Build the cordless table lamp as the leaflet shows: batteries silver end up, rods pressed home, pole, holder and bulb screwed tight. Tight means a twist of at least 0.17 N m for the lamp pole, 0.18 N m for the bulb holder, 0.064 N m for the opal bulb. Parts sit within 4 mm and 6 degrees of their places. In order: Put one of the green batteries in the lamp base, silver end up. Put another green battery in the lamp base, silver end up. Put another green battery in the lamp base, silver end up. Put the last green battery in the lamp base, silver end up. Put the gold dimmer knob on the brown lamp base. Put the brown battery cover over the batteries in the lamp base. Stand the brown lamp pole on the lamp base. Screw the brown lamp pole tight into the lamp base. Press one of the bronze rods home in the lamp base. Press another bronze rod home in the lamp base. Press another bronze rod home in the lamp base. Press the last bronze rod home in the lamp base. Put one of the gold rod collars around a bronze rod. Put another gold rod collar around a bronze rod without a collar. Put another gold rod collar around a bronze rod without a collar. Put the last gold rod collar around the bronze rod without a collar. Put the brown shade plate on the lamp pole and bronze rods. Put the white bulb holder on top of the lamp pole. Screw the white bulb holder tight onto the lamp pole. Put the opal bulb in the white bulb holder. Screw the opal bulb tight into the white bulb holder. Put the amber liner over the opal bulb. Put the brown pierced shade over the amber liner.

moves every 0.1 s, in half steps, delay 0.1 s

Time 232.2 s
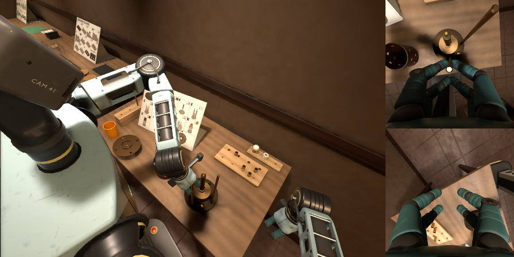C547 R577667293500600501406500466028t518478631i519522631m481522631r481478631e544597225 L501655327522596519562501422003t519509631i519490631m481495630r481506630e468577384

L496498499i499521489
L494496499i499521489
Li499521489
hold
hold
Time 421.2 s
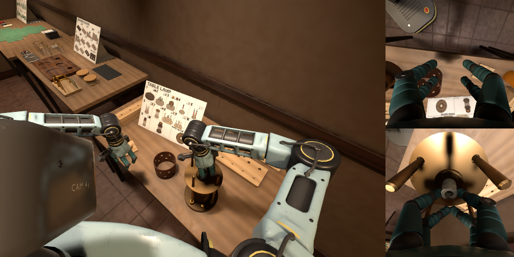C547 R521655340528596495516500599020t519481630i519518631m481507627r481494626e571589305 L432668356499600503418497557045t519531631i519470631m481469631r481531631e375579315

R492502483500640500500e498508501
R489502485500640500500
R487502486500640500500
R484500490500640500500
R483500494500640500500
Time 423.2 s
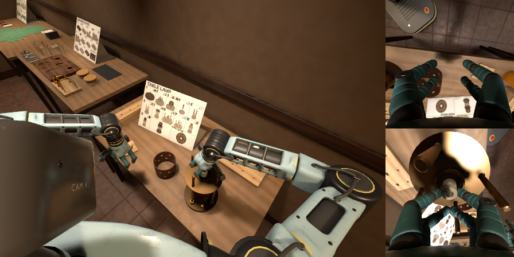C547 R513655344490596526408500462020t519481630i519518631m481507627r481494626e584592290 L431668356499600502418498557045t519531631i519470631m481469631r481531631e375579315

R512500501500596500500e481504526
R506500500500560500500e487498519
hold
hold
hold
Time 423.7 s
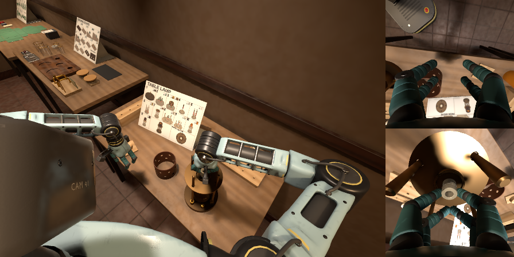C547 R515655345502596528400500505020t519481630i519518631m481507627r481494626e581592293 L432668356499600503418498557045t519531631i519470631m481469631r481531631e375579315

hold
R501498496502500500500t500509497i500485494m500496498r500504498
R501494494504498501500t500503499i500495498m500499499r500501499
R501486496504496499500t500499500i500501500m500501500r500499500
R501476496502488499500t500498500i500501500m500502500r500498500
R497472497500468500500m500501500
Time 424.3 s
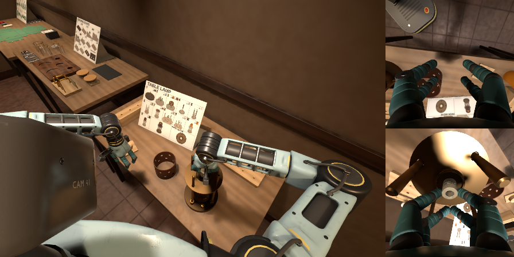C547 R515653345501596530400500502025t519480630i519521631m481508627r481493627e582592292 L432668356499600502418498557045t519531631i519470631m481469631r481531631e375579315

R493478496500442500500
R489488495500408500500t500502500i500500499m500502501r500498501
R487494493500380500500t500501501m500508503r500492503
R486496488500362500500t500500501i500501500m500510503r500490503
R487498486500356500500m500509503r500490503
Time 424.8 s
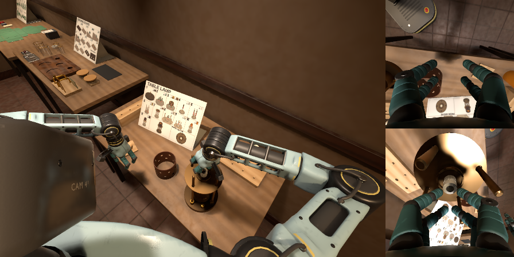C547 R513651344485596525415500447024t519480631i519520630m481513628r481488628e585591288 L432668356499600502418498557045t519531631i519470631m481469631r481531631e375579315

R491498485500356500500t500499500m500506502e497496505
R494500484500356502500r500496501e492496515
R496500483500354502500
R499498481500354502500m500501500
R503498480500354500500m500501500
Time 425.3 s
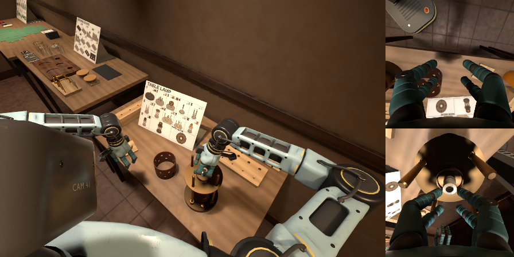C547 R511651339471596498506500400026t519479631i519521631m481520631r481480630e585590289 L432668356499600502418497557045t519531631i519470631m481469631r481531631e375579315

R507500481502354500500
R510500484500354500500
R512500486500354500500e459494547
R513498491500356500500
R516498496500356500500
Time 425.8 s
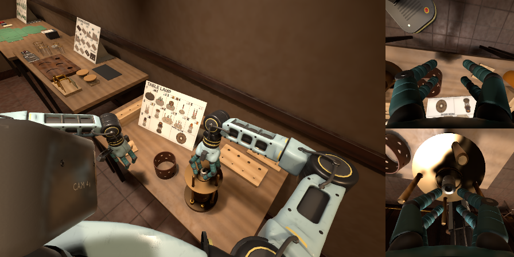C547 R515651335491596472595500468026t519479631i519521631m481521631r481480630e576591300 L432668356499600503418497557045t519531631i519470631m481469631r481531631e375579315

R516498500500356500500
R516498502500356500500
R515498506500354500500
R513498507500354498500
R512498511500356498500e489484510
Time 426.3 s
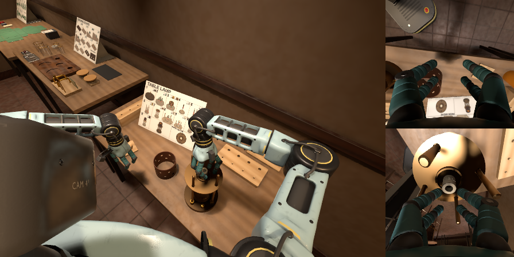C547 R520651337520596479573500569026t519479631i519521631m481521631r481480630e570590305 L431668356499600502418498557045t519531631i519470631m481469631r481531631e375579315

R507498512500356500500e497480503
R505498514500356500500
R500500515500356500500
R497498514500356498500
R495500513500358498500
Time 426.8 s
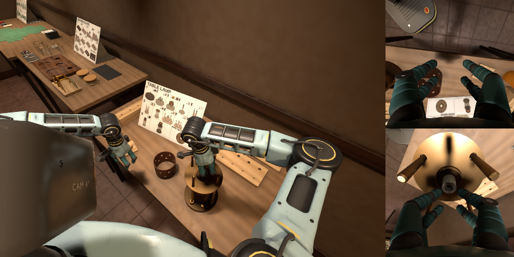C547 R520651342528596508474500597026t519479631i519521631m481521631r481480630e572586304 L431668356499600502418498557045t519531631i519470631m481469631r481531631e375580315

R494504509500374498500
R494510507500396500500
R495518505500430500500
R495524503500458500500
R496520499
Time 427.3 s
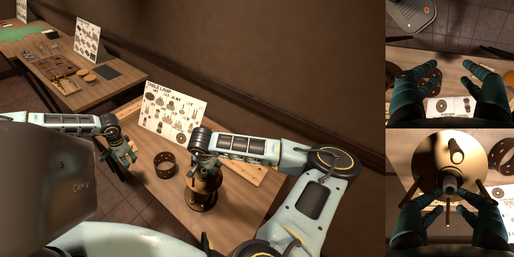C547 R518653345517595525417500556026t519479631i519521631m481521631r481480630e577587299 L432668356499600502418498557045t519531631i519470631m481469631r481531631e375580315

R499510498
R499502498500498500500
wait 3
Rt500504500i500496500m500496500r500503500
R501498496500502500500
R501498496500504500500t500499500i500499500m500496500r500503500
